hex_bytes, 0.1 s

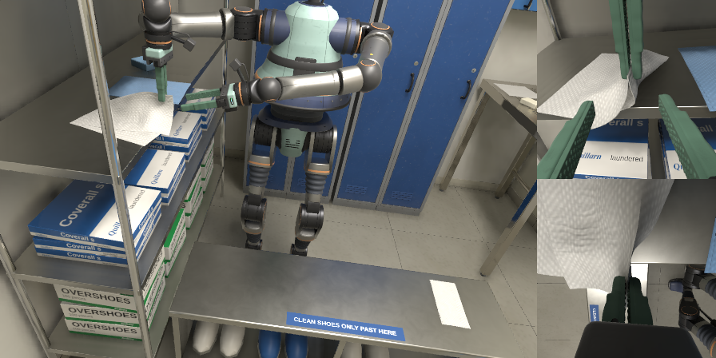R -256 422 960, 0 100 0, 18 0 98, 2. L -185 429 951, -97 25 0, 0 0 100, 64. Camera 1541, 5 58 82, 100 -9 0

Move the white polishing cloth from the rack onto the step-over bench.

800800800800800800F0180280083880480580D3CD
